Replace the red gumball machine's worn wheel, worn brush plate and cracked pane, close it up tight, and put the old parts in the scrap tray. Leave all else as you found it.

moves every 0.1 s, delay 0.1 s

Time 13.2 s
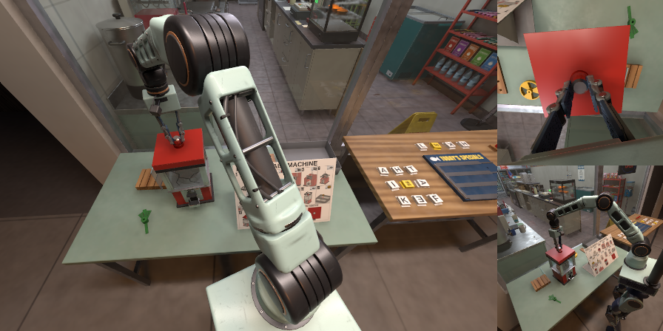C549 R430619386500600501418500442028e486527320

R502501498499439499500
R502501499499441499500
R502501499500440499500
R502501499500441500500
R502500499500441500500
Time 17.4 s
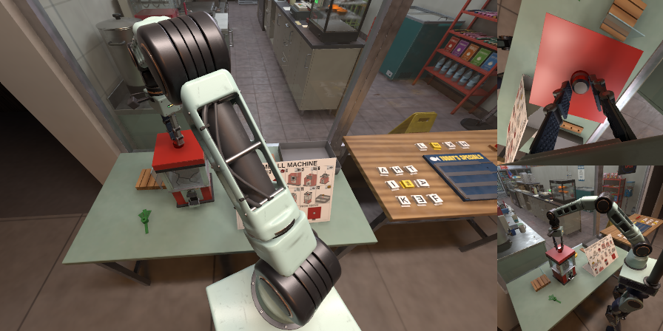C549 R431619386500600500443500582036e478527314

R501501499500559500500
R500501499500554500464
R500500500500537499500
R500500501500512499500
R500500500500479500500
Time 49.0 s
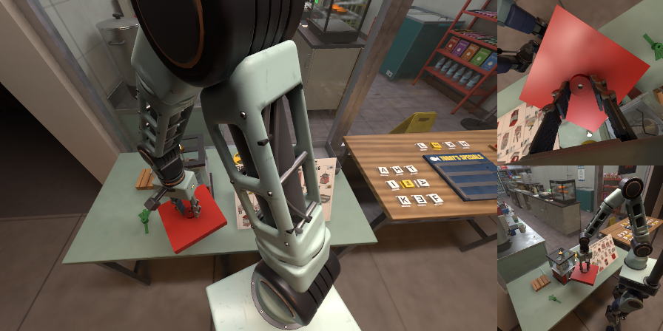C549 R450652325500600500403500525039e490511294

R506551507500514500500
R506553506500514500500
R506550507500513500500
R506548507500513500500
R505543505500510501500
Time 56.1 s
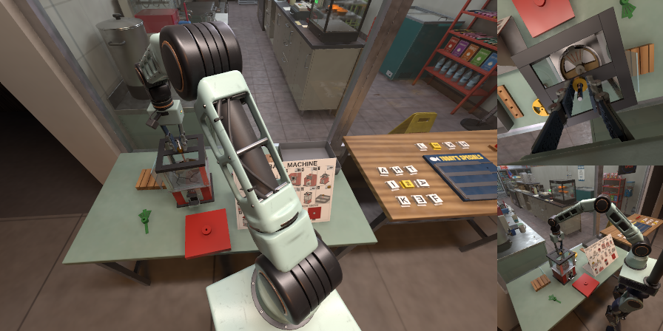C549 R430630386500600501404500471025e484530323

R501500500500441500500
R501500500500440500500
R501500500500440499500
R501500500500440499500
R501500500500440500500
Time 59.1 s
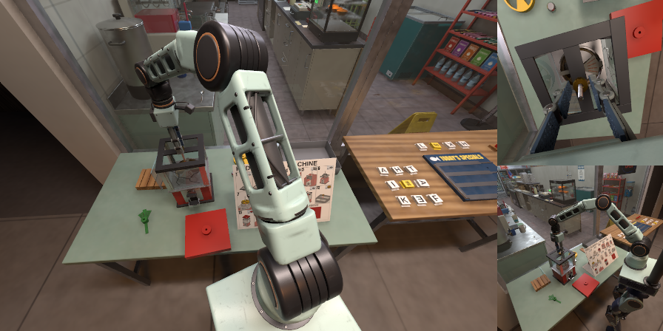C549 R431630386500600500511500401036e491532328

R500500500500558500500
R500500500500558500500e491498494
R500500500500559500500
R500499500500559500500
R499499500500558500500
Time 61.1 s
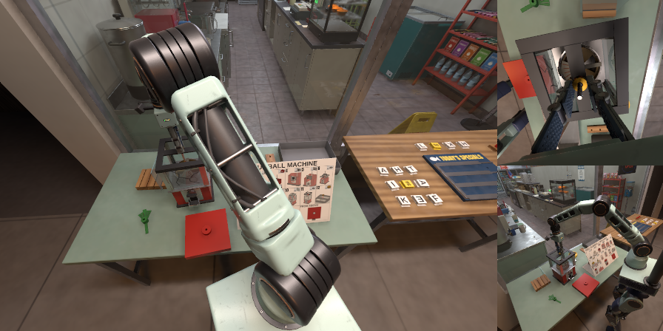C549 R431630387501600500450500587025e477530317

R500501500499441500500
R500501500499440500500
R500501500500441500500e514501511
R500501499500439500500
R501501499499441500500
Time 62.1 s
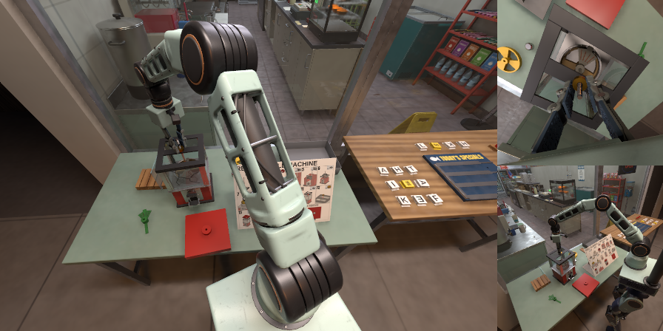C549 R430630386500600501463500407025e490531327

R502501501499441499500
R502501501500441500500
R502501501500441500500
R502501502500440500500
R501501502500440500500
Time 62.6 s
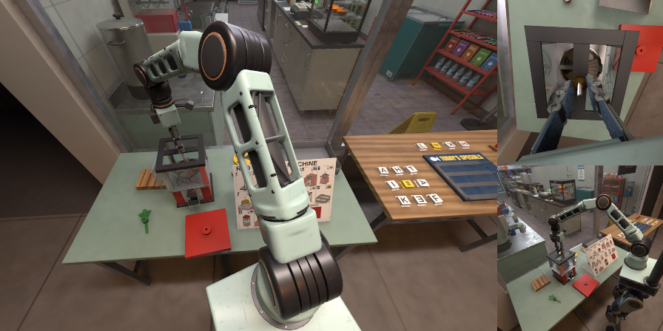C549 R430630385500600500559500419025e494533331

R501501502500440500500
R501501502500441500500e512509512
R501501502501439500500
R501501502501445500500
R500501502500465500500
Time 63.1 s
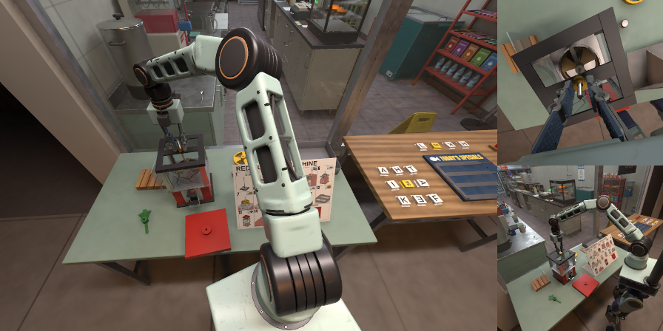C549 R431630385500600500596500528025e501538337

R500501502500487500500
hold
hold
R500501502500502500515
R500501502500508501511
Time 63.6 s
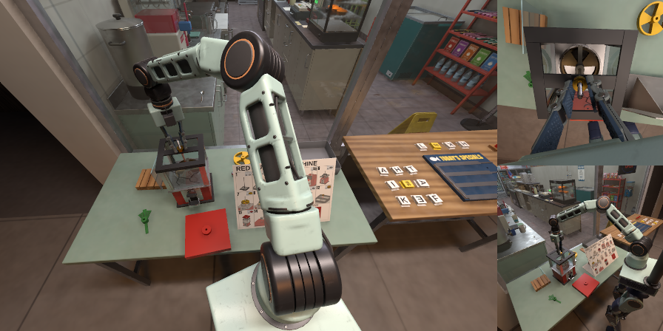C549 R431630385501600500588499548025e501539338

R500501501500528500500
R500500500500548500500
R499499499501558500500
R500500500500559500500
R500500500500558500500
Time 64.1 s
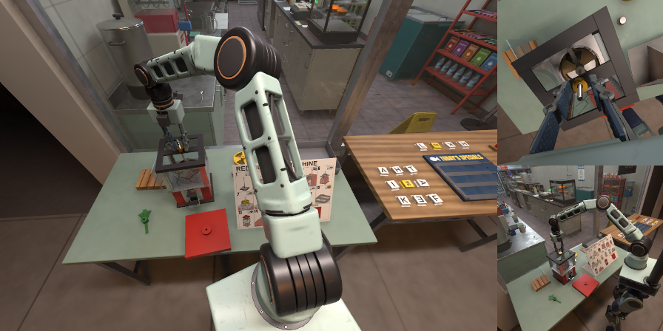C549 R431630385500600500598500478036e497535334

R500499500500560500500
R500499499500560500500e492494491
R500499500500559500500
R500500500500558500500
R500500500500559500500
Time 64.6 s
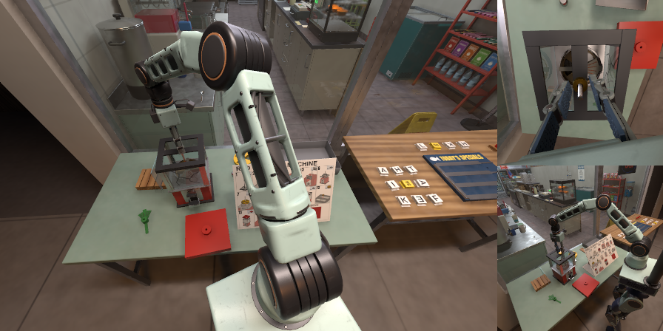C549 R430630386500600500523500403036e492532329

R500500500500558500500
R500500500500558500500
R500500500500558500500
R500500500500559500500
R500500500500559500500
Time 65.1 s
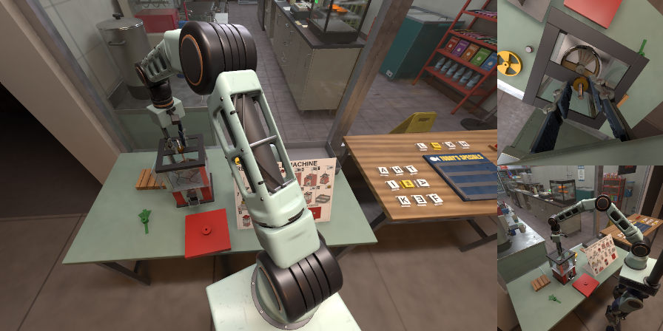C549 R430630386500600500423500436036e486530324

R500500500500558500500
R500500499500559500500
R500500499500559500500
R500500500500559500500
R500501501500559500500
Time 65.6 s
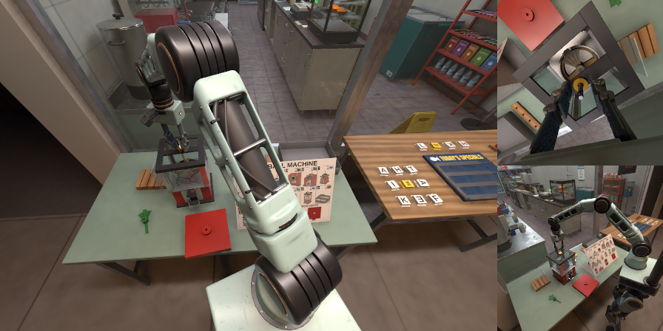C549 R431630386500600500405500530036e481529320

R500501500500559500500
R500500500500558500500e491501494
R500500500500559500500
R500500500500556500464
R499500499500537500500
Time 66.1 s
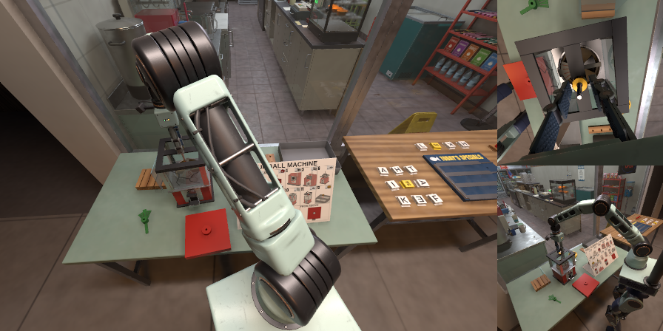C549 R432630386500600500495500600036e474530315

R500500499500511500500
R500500501500479500500
R500500501500453499500
R500499501500442500500
R500499500500440500500
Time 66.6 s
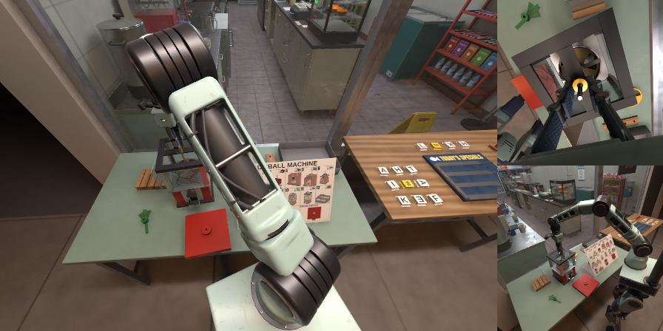C549 R431630386501600500471500596025e476530317

R500499500500441500500
R500499500500441500500
R500499500500440500500
R501499500500441500500
R501499500499440500500
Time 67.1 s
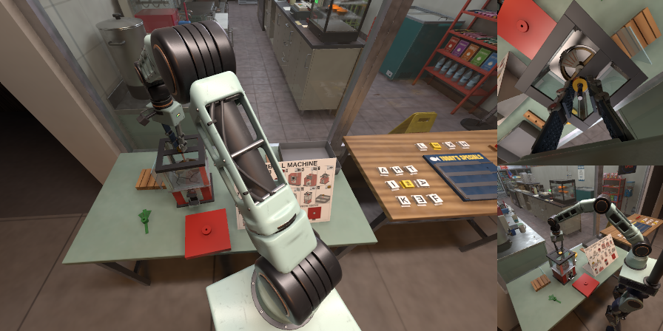C549 R431630386500600501401500515025e482529321

R501500500499441500500
R500500500499441500500
R500500500500440500500
R501500500500441500500
R501500500500441500500e513504511
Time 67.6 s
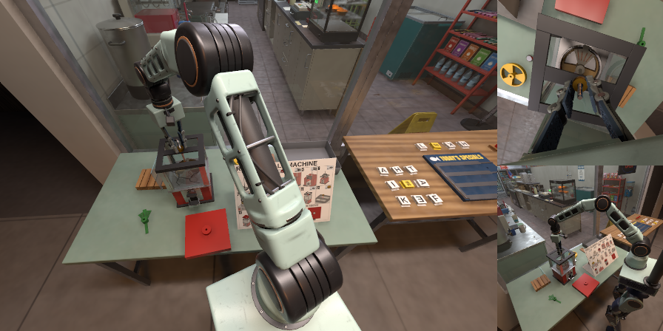C549 R430630386500600500443500418025e488531326

R501500500500440500500
R501500500500440500500
R501500500500441500500
R501500500500439500500
R501500501500440500500
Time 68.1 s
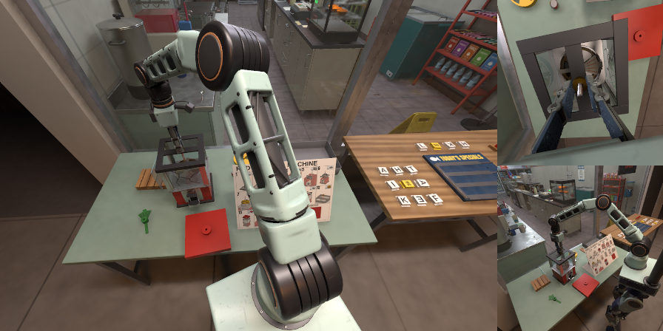C549 R430629385500600500539500408025e493533330

R501500501500440500500
R501500501500440500500
R501500501500440500500
R501500501500441500500
R501500501500444500500e512509511
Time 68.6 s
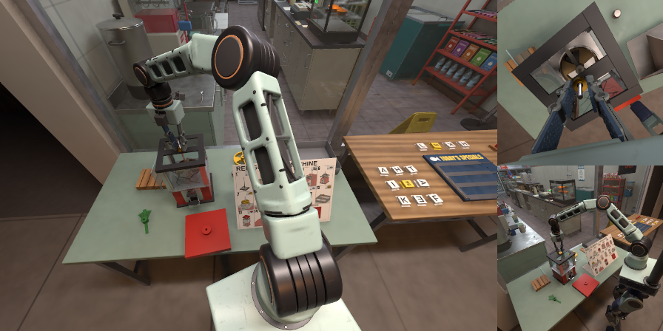C549 R431629385501600500600499507025e500537336

R501500501500465500500
hold
hold
hold
R500500501500502500515
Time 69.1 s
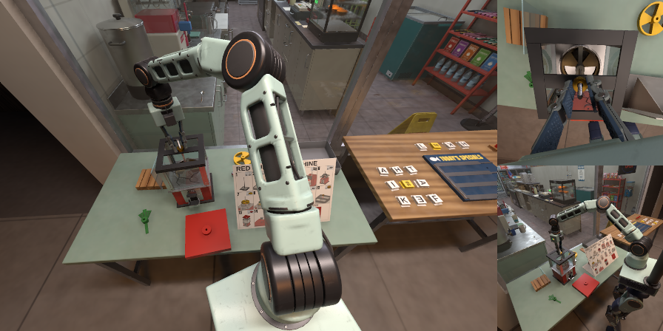C549 R431630385500600500588500548025e502539338

R500500501500508500511
R500500500500528500500
R499500499500548500500
R500500499500558500500
R500500500500559500500
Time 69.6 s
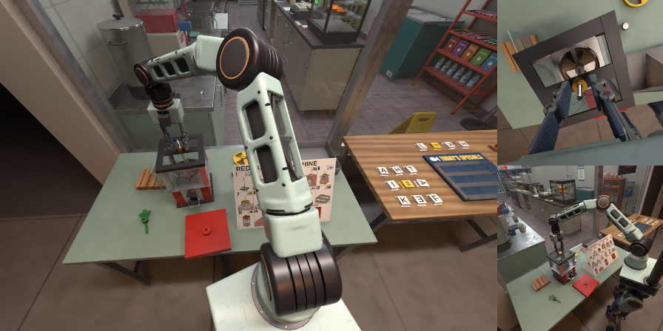C549 R431630385500600500599500489036e499536335

R500500500500559500500
R499499500501559500500
R500500499500558500500
R500500500500560500500
R500500501500559500500
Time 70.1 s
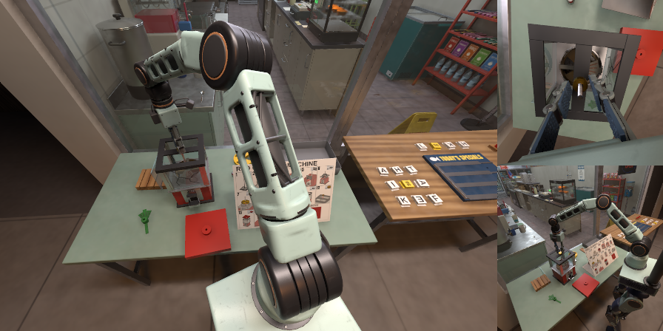C549 R430630385500600500533500406036e493532330

R500500500500559500500
R500500500500560500500
R500500500500559500500
R500500500500559500500
R501500500500559500500e492498493
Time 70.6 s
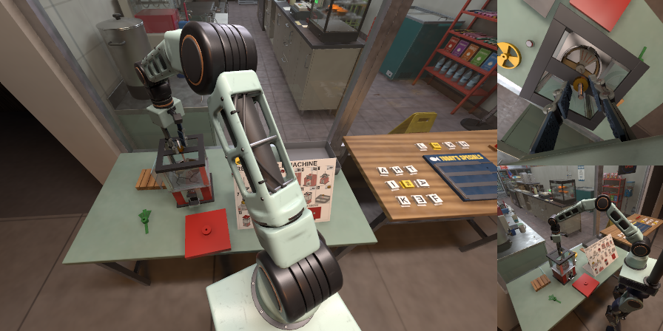C549 R430630386500600500431500428036e486530324

R501500500500559500500
R500500500500558500500
R499500500500560500500
R499500500500559500500
R500500500500558500500
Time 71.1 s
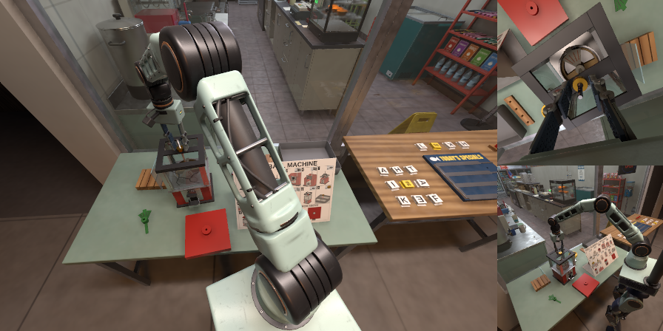C549 R431630387500600500405500531036e481530320

R500500500500558500500
R500500500500559500500
R500500500500559500500
R501500500500558500500
R501500500500555500464
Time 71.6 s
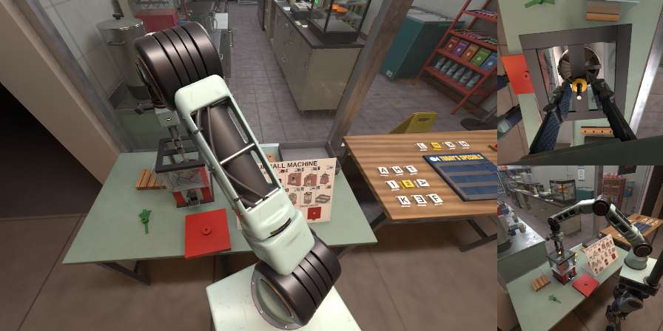C549 R432630386500600500484500599036e475530316

R500500500500536500500
R500500500500513500500
R500500501501480500500
R500500501501453500500
R500500501500442500500
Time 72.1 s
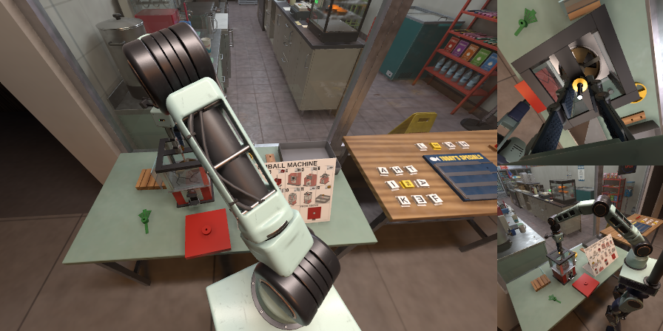C549 R432630386500600500482500598025e475530316

R500500501500441499500
R500500501500440500500
R500500501500440500500
R500500500500439500500
R500500500500439500500
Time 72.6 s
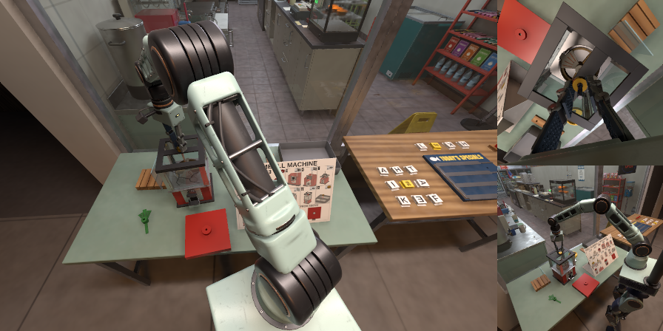C549 R431630387500600500403500526025e481530320

R501500500500441500500e514502511
R501500500500441499500
R501500500500441500500
R501500500499441500500
R501500500499440499500
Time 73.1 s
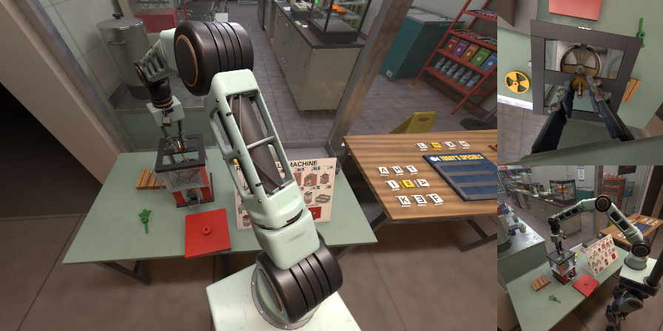C549 R430629386500600500434500425025e487530325

R501500500500439499500
R501500500500440500500
R501500501500440500500
R501500501500441500500
R501500501500441500500
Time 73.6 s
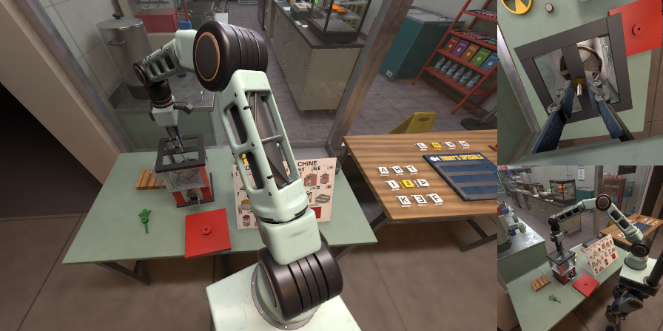C549 R430629385500600500540500409025e493532330

R501500501500441500500
R501499501500441500500
R501499501500439500500
R501499501500440500500e513508512
R501499501500440500500
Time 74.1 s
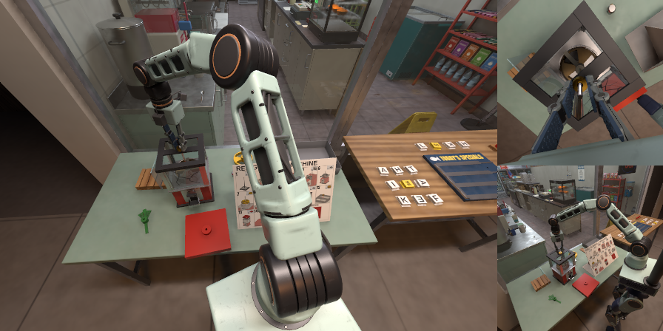C549 R431629385500600500600500496025e499536335

R501499501500444500500
R501499501500466500500
R500499501500487500500
hold
hold
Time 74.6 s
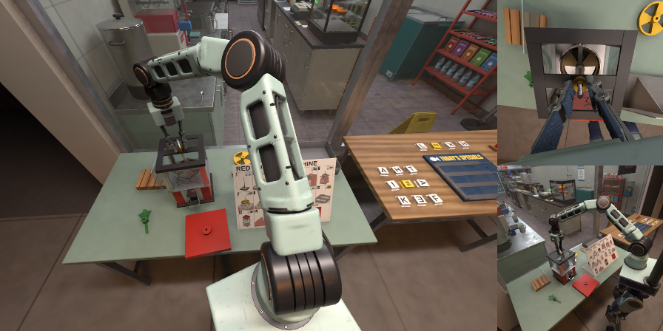C549 R432629385500600500588500548025e501539338

R501499501501502500515
R501499501501508500511
R501500500500528500500
R499501499500548500500
R499500499500557500500
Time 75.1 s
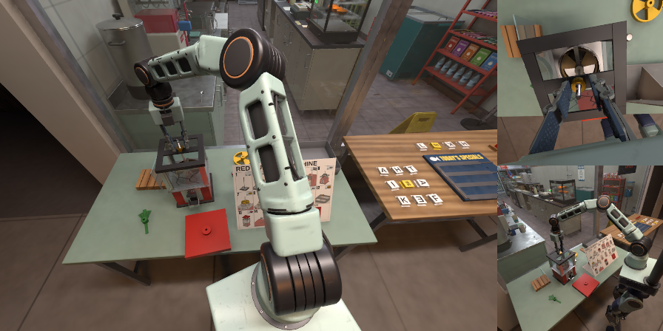C549 R432629385500600500598500521036e501537337

R499500499500559500500
R500500500500559500500
R500500501500560500500
R500500500500560500500
R499499500500558500500
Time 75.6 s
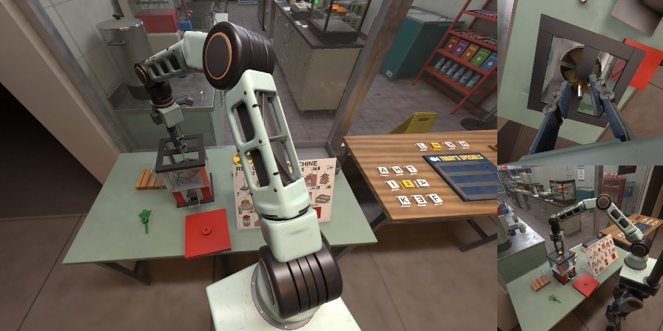C549 R431629385500600500554500416036e494533330

R499500500500559500500
R500500500500559500500e492497493
R501500500500559500500
R501500500500560500500
R499500499500560500500
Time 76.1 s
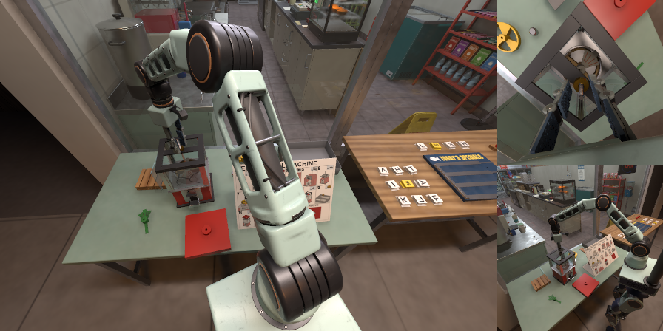C549 R430629386500600500449500414036e488531326

R499500500500560500500
R500500500500559500500
R500500500500558500500
R500500500500558500500
R500500500500558500500
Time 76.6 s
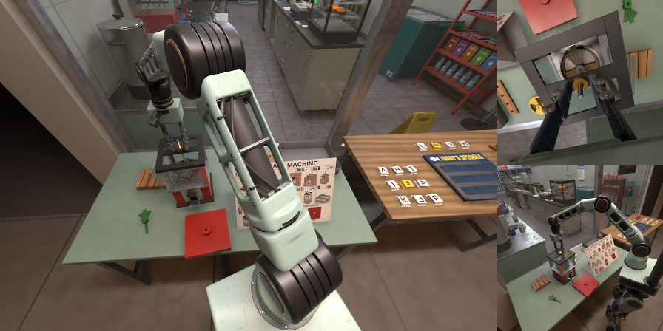C549 R431629387500600500400500508036e482530321

R500500500500559500500
R500499500500559500500
R500500500500559500500
R501500500500555500464
R501500500500536500500
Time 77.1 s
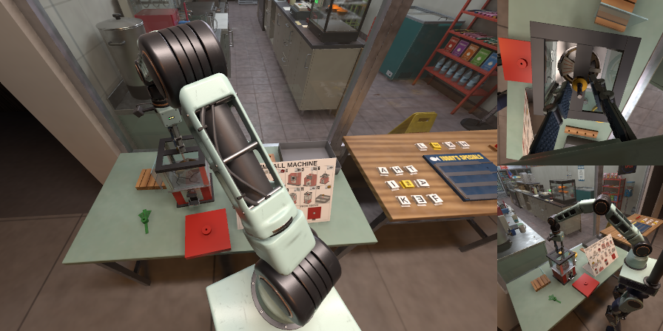C549 R431629386500600500460500592033e476530316

R500500500500512499500
R499500500500480499500
R500500500500454500500
R501500501500441501500
R501500501500441500500
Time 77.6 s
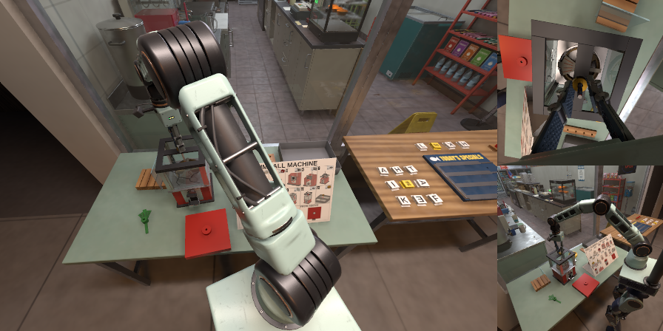C549 R431629387500600500425500566025e478530318

R501500501500440500500
R501500501500441500500
R501500500500439500500
R501500500500440500500e514502512
R501500500500440500500
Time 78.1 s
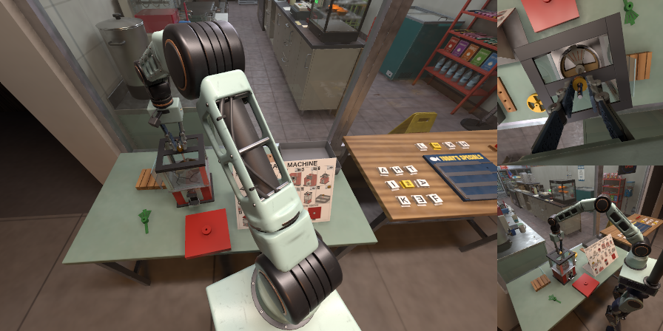C549 R430629386500600501408500460025e485530323

R501501501500441500500
R501500501500441499500
R501500501500440499500
R501501501499441499500
R501501501500440500500
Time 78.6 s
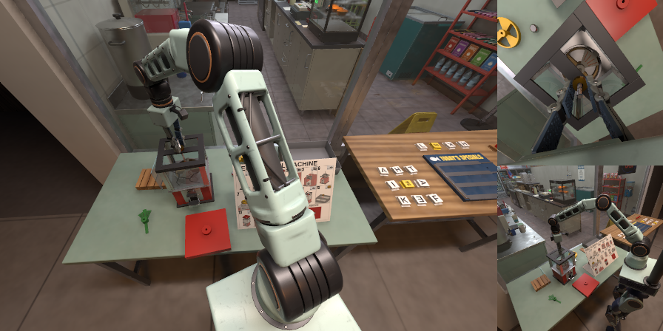C549 R430629386500600500495500400025e491531328

R502501501500440500500
R502501501500441499500
R502500501500440499500
R502500501500441500500
R501500501500441500500
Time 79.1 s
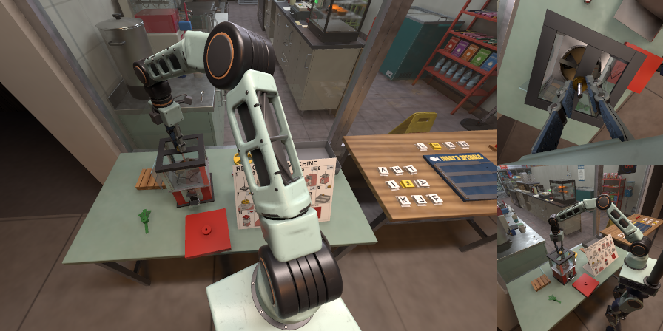C549 R431629385500600500588500453025e497534333

R501501501500441500500
R501501501500441500500e512510512
R501500501500444500500
R501497501500464500500
R501495501
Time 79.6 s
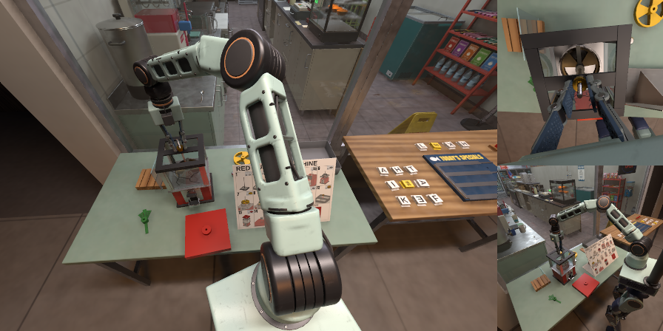C549 R432628385500600500589500546025e502538338

hold
hold
hold
R500484500
R500468501
R500459501
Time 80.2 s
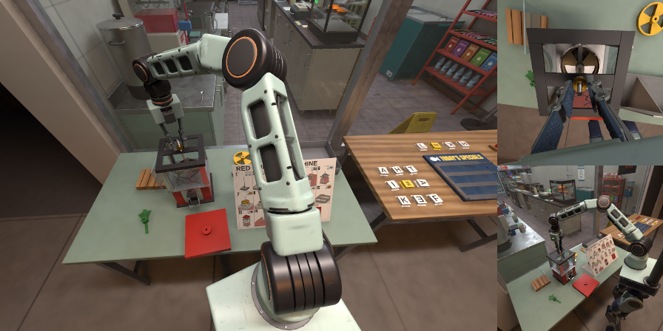C549 R432623385500600500588500548025e502536336

R499461499
R497467491501502499500
R495478478500504499500
R494495467500508500500
R495508459500511500500
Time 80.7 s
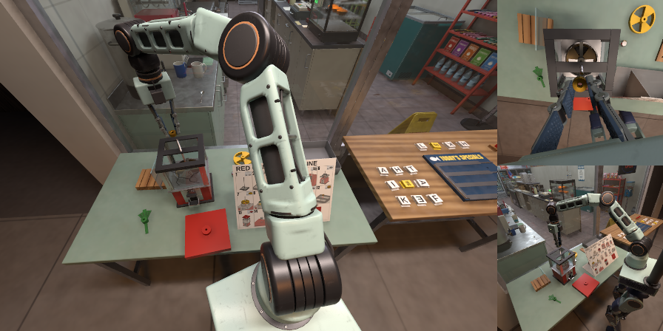C549 R430607379500600501590499544025e502528329

R495520455499512500500
R494528454499512500500
R495533457499512500500
R495536458499512500500
R494538462500512500500
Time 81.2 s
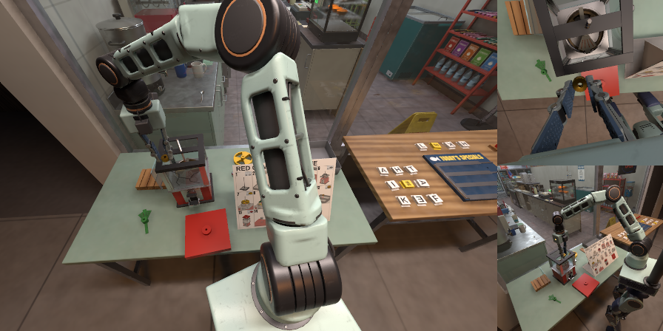C549 R427621355501600501597499522025e501522321

R494541466500512500500
R493544471500512501500
R494546474500512501500
R494548477500512501500
R493548480500512500500
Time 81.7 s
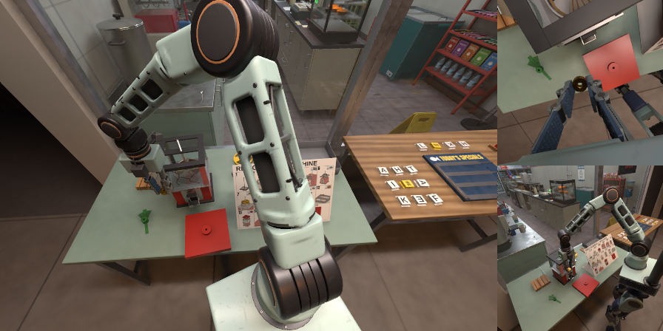C549 R424645339501600501600499499025e492525321

R491550483500512500500
R489551485500511501500
R489552488500511501500
R490554490500511501500
R490553491501510500500
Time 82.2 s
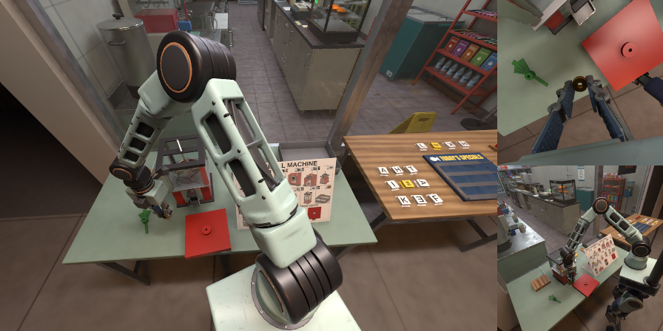C549 R418673330501600500597499478025e474539325

R491551491501510500500
R492546493501508501500
R495542494500505501500
R497531497500502501500
R498520500
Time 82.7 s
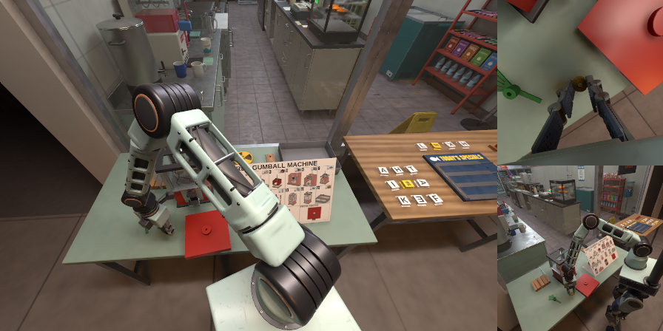C549 R415699326501600500593499464025e460555325

R500509500
hold
hold
R500501500500500500519
hold
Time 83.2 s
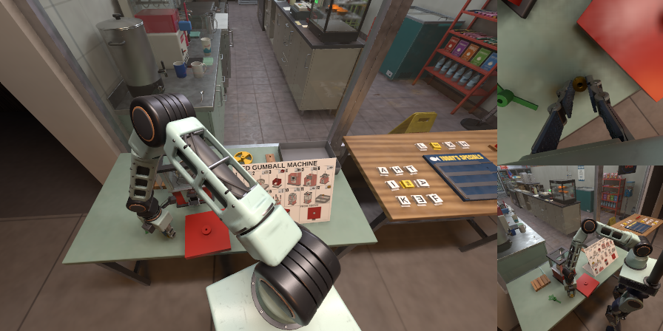C549 R414702326500600500593500464025e459557325

hold
hold
hold
hold
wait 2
R500485500500501500500
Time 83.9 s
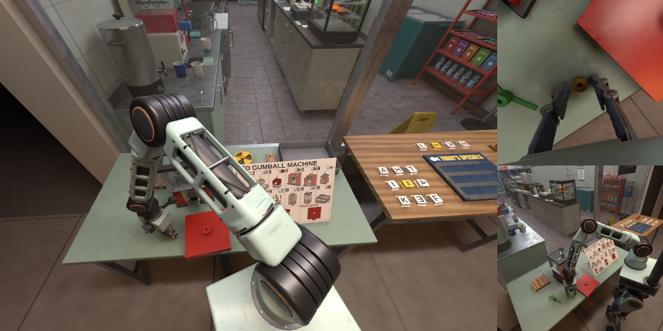C549 R414702326500600500593500464044e459557325

R499470501500502500500
R500456505500505500500
R502451508500509499500
R503446510500512499500
R504446509499513499500
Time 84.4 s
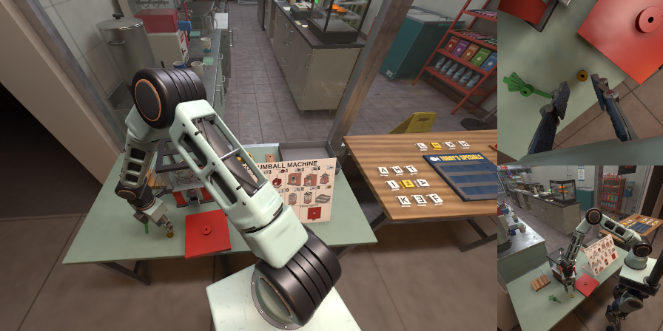C549 R414679329500600501588500453044e469541322

R504447510499513500500
R503447510500513500500
R505447511500513499500
R506446513499513499500
R506448516499514500500
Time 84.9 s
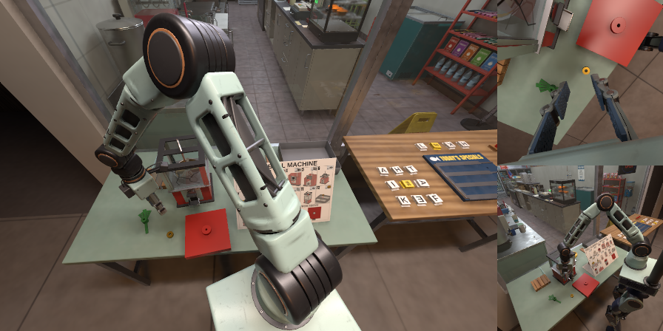C549 R417650335500600501574501433044e483525316

R506449519499515500500
R505451523499515499500
R504454529500515499500
R503460536500515499500
R503466543500515500500
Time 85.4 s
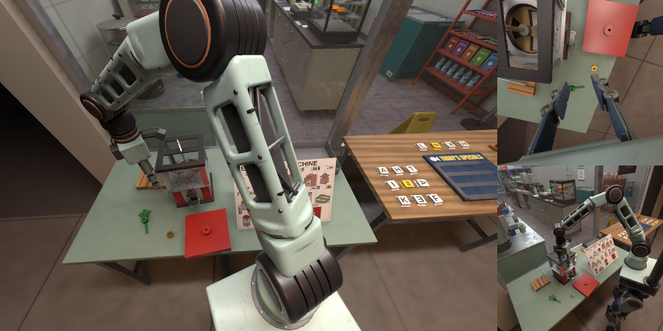C549 R419624349500600501552500415044e490519312

R503476547499514500500e500511518
R503483551500514500500e497516522
R505487553500514500500
R508490551500514499500
R509494542501512500500
